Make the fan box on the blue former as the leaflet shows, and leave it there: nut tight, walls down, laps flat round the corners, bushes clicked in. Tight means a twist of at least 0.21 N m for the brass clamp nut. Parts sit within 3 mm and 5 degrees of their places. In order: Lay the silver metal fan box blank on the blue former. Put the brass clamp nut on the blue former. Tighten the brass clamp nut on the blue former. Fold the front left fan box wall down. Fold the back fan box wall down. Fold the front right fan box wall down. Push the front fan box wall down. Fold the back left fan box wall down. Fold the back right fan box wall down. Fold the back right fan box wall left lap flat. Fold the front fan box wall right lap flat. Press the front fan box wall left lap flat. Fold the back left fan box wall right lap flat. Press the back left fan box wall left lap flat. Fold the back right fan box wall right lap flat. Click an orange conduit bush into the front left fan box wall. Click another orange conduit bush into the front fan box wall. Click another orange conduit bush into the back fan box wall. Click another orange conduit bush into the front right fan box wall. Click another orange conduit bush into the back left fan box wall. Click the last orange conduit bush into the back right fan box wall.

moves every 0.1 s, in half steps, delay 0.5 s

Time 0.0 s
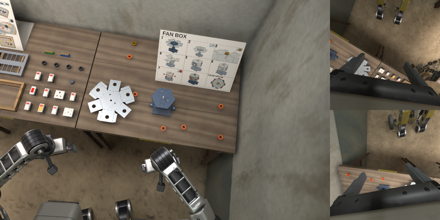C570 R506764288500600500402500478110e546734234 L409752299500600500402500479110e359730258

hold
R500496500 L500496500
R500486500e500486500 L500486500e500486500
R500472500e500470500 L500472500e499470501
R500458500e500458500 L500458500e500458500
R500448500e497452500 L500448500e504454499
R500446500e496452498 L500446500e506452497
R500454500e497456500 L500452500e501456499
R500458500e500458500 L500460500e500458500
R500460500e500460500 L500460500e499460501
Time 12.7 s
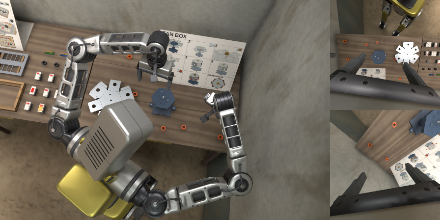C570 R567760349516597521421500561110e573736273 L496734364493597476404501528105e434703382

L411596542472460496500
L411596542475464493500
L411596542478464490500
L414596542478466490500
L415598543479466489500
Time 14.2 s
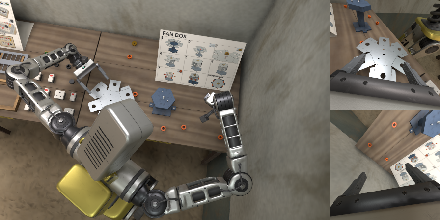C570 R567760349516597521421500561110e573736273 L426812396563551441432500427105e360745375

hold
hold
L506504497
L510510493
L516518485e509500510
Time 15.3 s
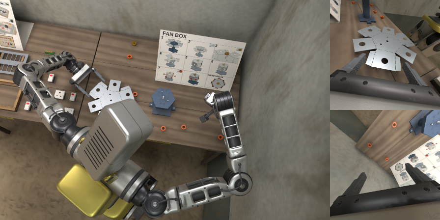C570 R567760349516597521421500561110e573736273 L423826397569547445437500422105e365750379

L507506493
L504504496
hold
hold
hold
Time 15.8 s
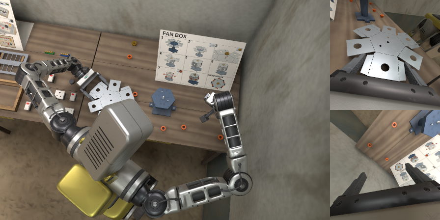C570 R567760349516597521421500561110e573736273 L428830393569547445437500422105e367751380

L500500500500500500475
hold
hold
hold
hold
hold
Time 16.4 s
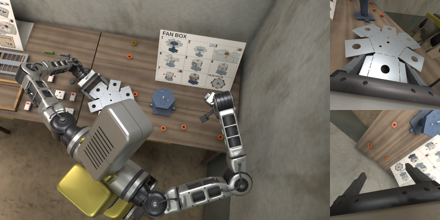C570 R567760349516597521421500561110e573736273 L429831392569547445437500422105e367751380

R495504494500504500500 L500494500
R491510487500512500500e502488487 L500486500
R483518478500530500500e504488480 L500472500
R478522472501552499500e501482489 L500458500
R475528472501574499500e496468498 L503440500
R477528475501590499500e492464509 L503428500
R477526480501598499500e486456523 L507418499
R480526486500602497500e480450534 L513414499
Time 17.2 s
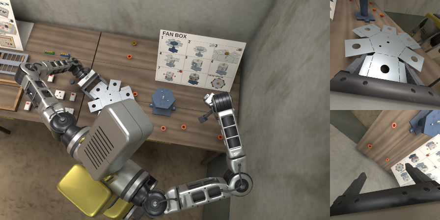C570 R566761348517597520423500564110e574735272 L429829392569548445437500422096e366750380

R482524492500602497500e477452540 L523418498
R483522496500602497500e475462541 L533430498
R483522499500602497500e476474543 L547448496
R481520503499602499500e479490543 L554466495
R483518508499600499500e481492536 L555484496499498499500
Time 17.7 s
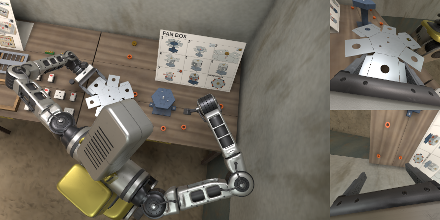C570 R560768341527596505482500598110e572727273 L430814392568548445437500422096e359745373

R484518509499600499500e481492533 L548498497
R485516510499602499500e486498526 L536502498
R484516512499602499500e493508519 L521502497
R484514515497600500500e498512513 L510500499
R486512518499598501500
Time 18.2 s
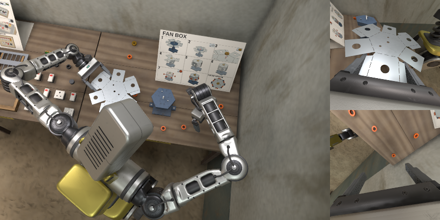C570 R555774340522595479570500572110e566718284 L439797391568548445437500422096e357744372

R487514522499590501500
R490514525499576501500 L500498500499500499500
R492512524500550500500
R495508518500528500500
R497504508500512500500
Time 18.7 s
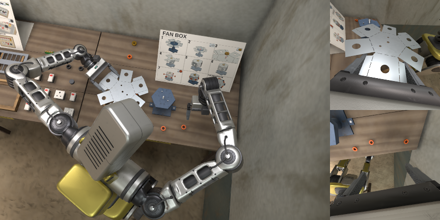C570 R551778343496594467599500486110e563719290 L448797391569548446438500422096e361744375

R500502503
hold
hold
R500500500
hold
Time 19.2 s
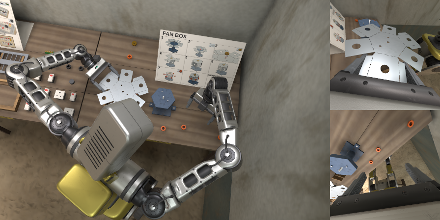C570 R548781349477594475575500433110e563722291 L448797391569547445438500422096e361744375

hold
L507500499
L520500498
L537498496
L553498496
L570500494
L584500492
L592500492
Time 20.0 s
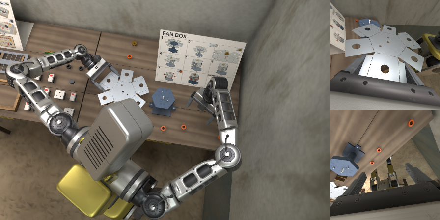C570 R548781349477594475574500432110e563722291 L449798391569547445438500421096e361744376

L595500493
L592500492
L585500493
L575500494
L567502497
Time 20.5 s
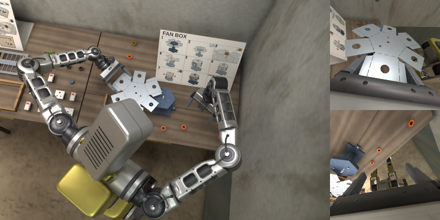C570 R548781350477594475574500433110e563722292 L466798389569547445438500422096e370745383

L553502496
L537502496
L523502498
L513500499499502499500
hold
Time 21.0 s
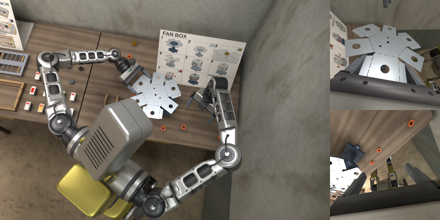C570 R548781350477594475574500433110e563722292 L489798388569547445438500422096e387747392

hold
hold
hold
hold
L501498499
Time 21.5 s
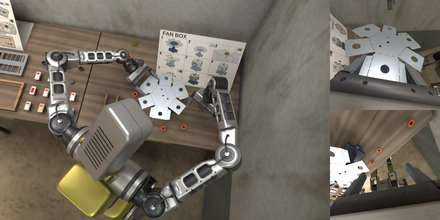C570 R548781350477594475574500432110e563722292 L497799387569547445437500422096e395749394

L501500499e504494502
L501500499500500497500
L501500499
hold
hold
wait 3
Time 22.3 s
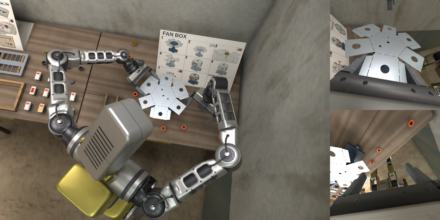C570 R548782349477594475574500432110e563722291 L497799387569547445437500422096e396748395

hold
L499500499
L499504499
L500508500497500500500
L500510500
L500510500499500499500
L500510500
L500508500
L500508500
L500510500
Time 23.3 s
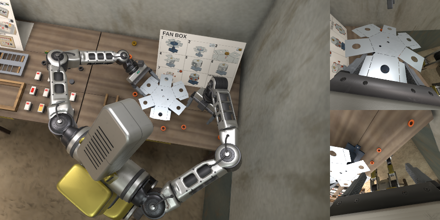C570 R548781349477594475574500432110e563722291 L497800387569547445437500422096e396749395

L500510500
L500510500
L500508500
L500506500
L500504500
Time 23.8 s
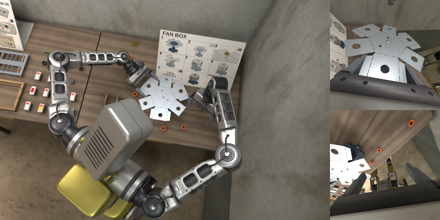C570 R548781350477594475574500432110e563722291 L497803387569547445437500422096e397750395

hold
L500500500
hold
hold
hold
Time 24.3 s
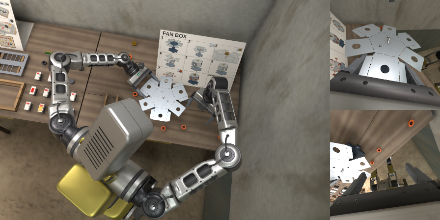C570 R548781349477594475574500432110e563722292 L497805387569546444437500422096e397752395

hold
hold
L499500499500500500514
L499500499500500500507
hold
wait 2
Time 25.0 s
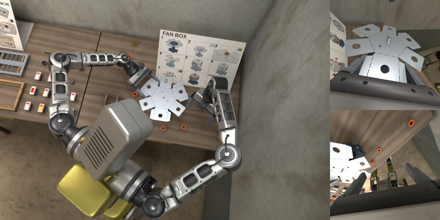C570 R548781349477594475574500432110e563722291 L497805387569546444437500422096e397752395

hold
L496498504
L490492509
L481484517501500501500
L470476524503504503500
L454468538511514512500
L442466558520526522500
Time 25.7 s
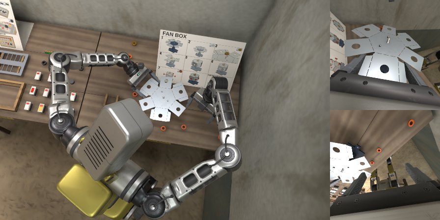C570 R548781349477594475574500432110e563722292 L497805386569546444437500422103e397752395

L427476584536540532500
L416488607549552540500e560446513
L418504630559558539500e577450511
L427518643566562535500
L440534652571564528500
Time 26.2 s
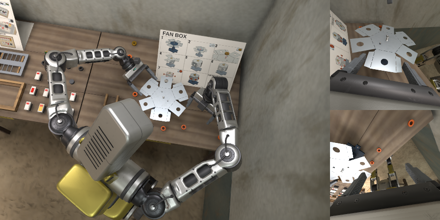C570 R548781349477594475574500432110e563722291 L490801392565551443434500425103e394748394

L456544658574564520500
L473558656574562511500
L489566650573560504500
L503568626565552498500
L510564598551542494500
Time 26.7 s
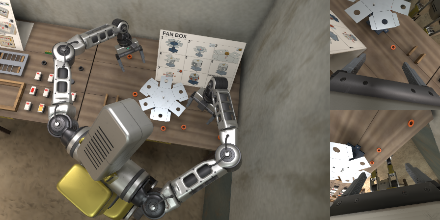C570 R548781349477594475574500432110e563722291 L470799422519588457407502462103e408736397

L509548561533528495500
L507532532517516495500
L505516514509506498500
L503506506504502499500
hold
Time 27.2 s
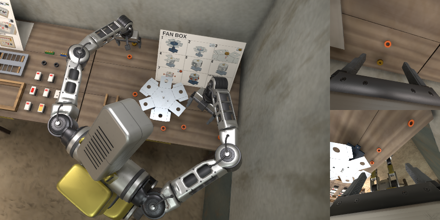C570 R548782350477594475574500432110e563722291 L464814460503599515401500516103e419742397

hold
L503508503504500499460
L505518509509500498460
L508530515514500495460
L510538520520500493479
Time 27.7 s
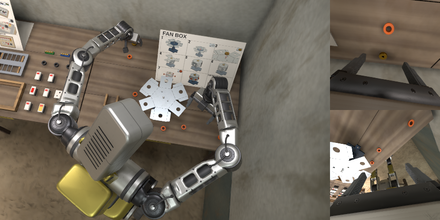C570 R548781349477594475574500432110e563722291 L465821469509595529404499530103e421747396

L510538518520500493500
L508532515517500492500
L504520510512500495500
L503512506507500499500
hold
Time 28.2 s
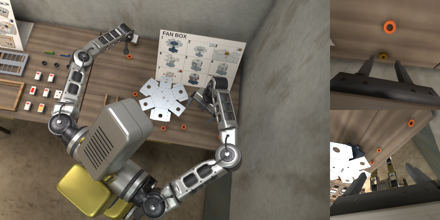C570 R548781349477594475574500432110e563722291 L466825471510593535404499530057e420749396

hold
hold
L500500503
L501500504
L503500503
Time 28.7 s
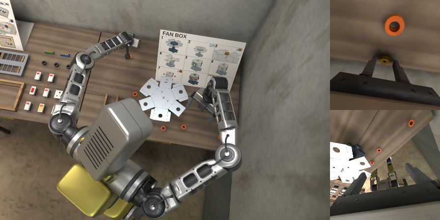C570 R548781349477594475574500432110e563722291 L468832474515587547404500529046e421753396

hold
hold
L500500500500500500474
hold
hold
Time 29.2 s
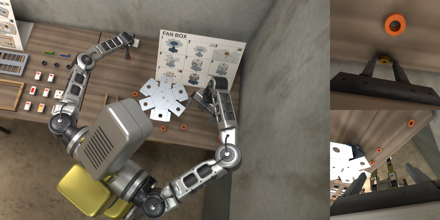C570 R548781349477594475574500432110e563722291 L468832475514587548404500529046e421754396

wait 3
R501494499501500499500 L500494500
R504486499503500497500 L497486497500498500500e491480502
R516478494512500489500 L492470485500488500500
R532474488521500481500 L489460470500474500500e466452507
R544480480525500477500 L482452449500454500500e460456506
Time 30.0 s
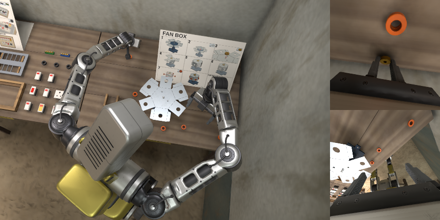C570 R548781349477594475574500432110e563722291 L468832475514587548404500530029e422754395

R549490477527500476500 L478448436500438500500e467456502
R546498480522500480500 L479444422500422500500e489452499
R536504484514500485500 L480444403500406500500
R520506490506500492500 L484444389500396500500
R507502496503500497500 L492444383499392501500
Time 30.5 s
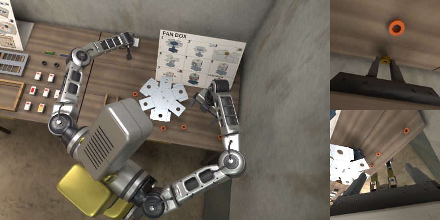C570 R553777348486598486574500433110e565718286 L466826470508587549401500516029e418747397

L503448380497392500500
L515450376497392500500e553480493
R500500500 L525454375499392501500e553480490
L538456377499392501500e550486490
L554462380497394500500
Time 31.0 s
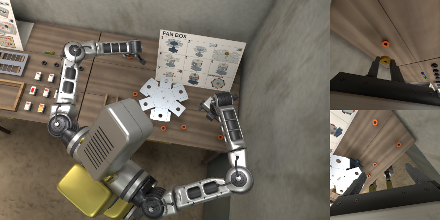C570 R562777344500600500574500433110e569716272 L461811446471587541420501440029e415736397

L565466383497394500500
L577470388497392500500
L588474394497392500500
L599482404497392497500
L607488413497394497500e517496495
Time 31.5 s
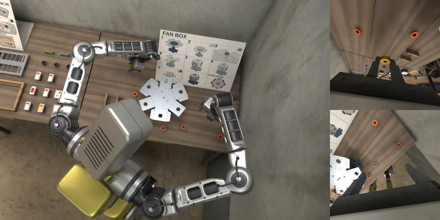C570 R562777343500600500574500433110e570716272 L467798414450587499505501400029e427731395

L606496427496404498500e517502495
L598504442497418500500e516514497
L576510459497442497500e514514498
L549512477497468497500
R500500500 L526508490499484499500
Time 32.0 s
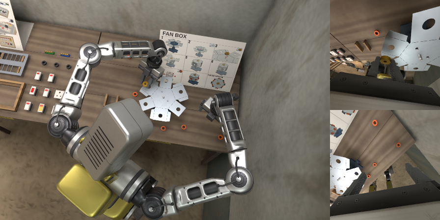C570 R562777343500600500574500433110e570716272 L489792387474587459586501448029e434731393

hold
hold
hold
hold
L501500499
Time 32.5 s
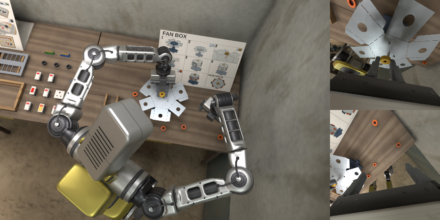C570 R562777343500600500574500433110e570716272 L508793376500587450600500500029e438733392

hold
L503500497
hold
L503500500
hold
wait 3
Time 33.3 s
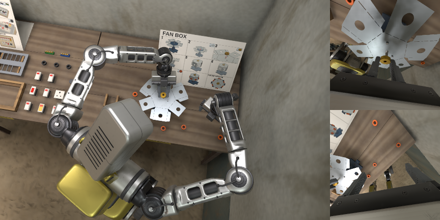C570 R562777343500600500574500433110e570716272 L509794376501587450600500501029e439733392

L500502500
L499506499
L497510500
L499510501
L500510500
L500512500
L500512500
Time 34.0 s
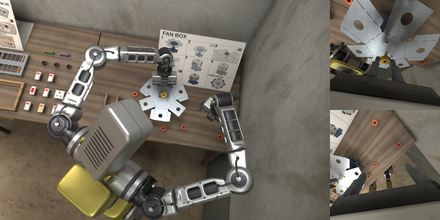C570 R562777343500600500574500433110e570716272 L510794376501587450600500501029e439733392

L501510501
L501510501
L499508501
L499508501
hold
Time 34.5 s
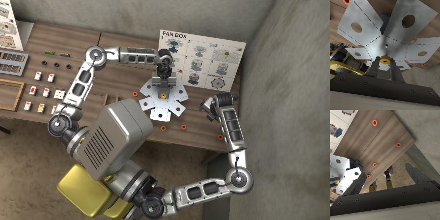C570 R562777343500600500574500433110e570716272 L510797375501587450600500501029e439735392

L500500500
hold
hold
hold
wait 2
L499500501500500500515
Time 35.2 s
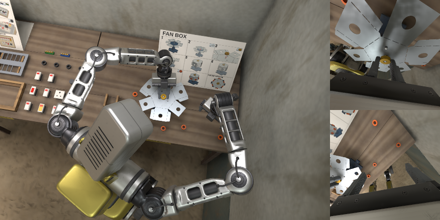C570 R562777343500600500574500433110e570716272 L510798375501587450600500501029e440736392

L499500501500500500509
hold
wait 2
L501500501503494500500
L501500501508484500500
L501502501515466502500
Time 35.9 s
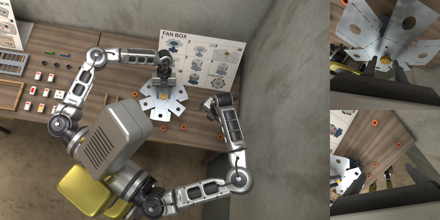C570 R562777343500600500574500433110e570716272 L509798376501587450600500501037e439736392

L501502501522452504500
L501500501528440507500
L503500503529434512500
L501500504527430516500
L500500503526430520500
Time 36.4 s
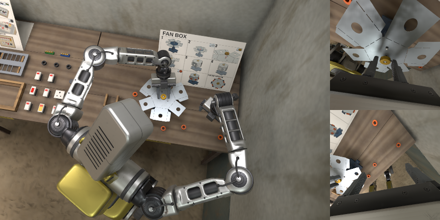C570 R562777343500600500574500433110e570716272 L510798376504589454600500510038e438735392

L499498501524434521500
L499500501519438521500
L499500501513452518500
L499500501506468513482
L499498501504484507500
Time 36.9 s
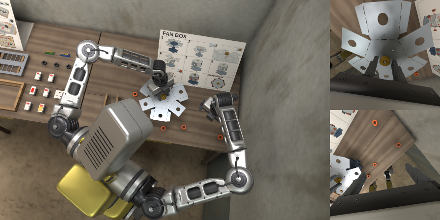C570 R562777343500600500574500433110e570716272 L510799377513598483578500563038e434722391

hold
L500500500
hold
hold
L500500500500524500500
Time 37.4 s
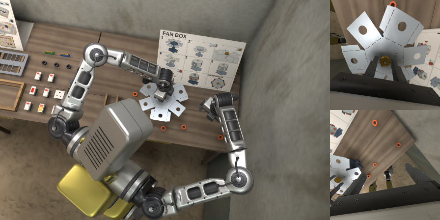C570 R562777343500600500574500433110e570716272 L510798377501600500544500590029e444713384

L500500500500550500500
L500500500500578500500
L500500500500600500500
L500500500500610500500e495516510
L500500500500612500500
L500500500500612500500
L500500500500612500500
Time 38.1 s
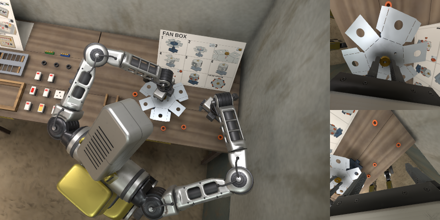C570 R562777343500600500574500433110e570716272 L510798377500600500558500581029e444714384

L500500500500612500500
L500500500500612500500
L500500500500612500500
L500500500500612500500e496510504
L500500500500614500500
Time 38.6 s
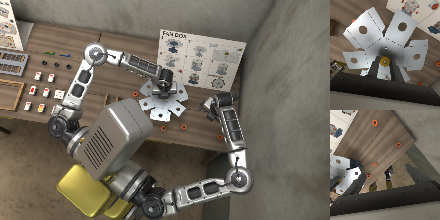C570 R562777343500600500574500433110e570716272 L510799377500600500600500497029e443719387

L499500501500614500500
L499500501500612500500
L499500501500612500500
L499500501500612500500e497506503
L499500501500612500500
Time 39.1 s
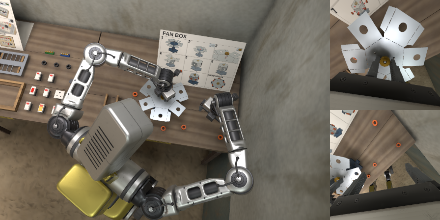C570 R562777343500600500574500433110e570716272 L510799377500600500548500412029e442723389

L499500501500612500500
L499498501500612500500
L499498501500614500500
L499498501500614500500
L499498501500612500500
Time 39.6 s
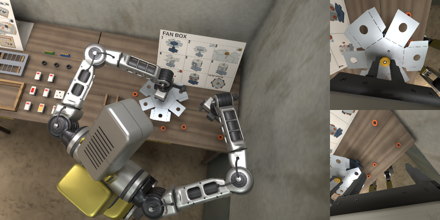C570 R562777343500600500574500432110e570716272 L510799377500600500449500414029e441727390

L499498501500612500500e499504501
L499498501500612500500
L500498500500612500500
L500498500500612500500
L500498500500610500500
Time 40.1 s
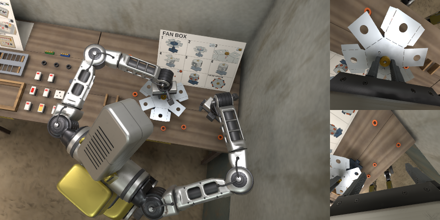C570 R562777343500600500574500433110e570716272 L510799377500600500400500501029e440730391

L499498501500590500500e500500500
L499498501500564500515
L500500500500536500509
L500500500500510500500
L500502500500478500500
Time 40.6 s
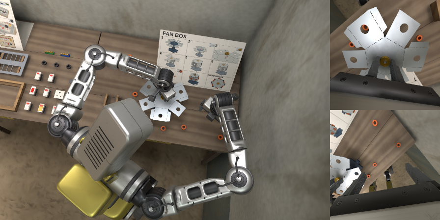C570 R562777343500600500574500433110e570716272 L510799377500600500449500586029e440732392

L500502500500452500500
L500500500500424500500
L500500500500402500500
L500500500500392500500e503488497
L500500500500388500500
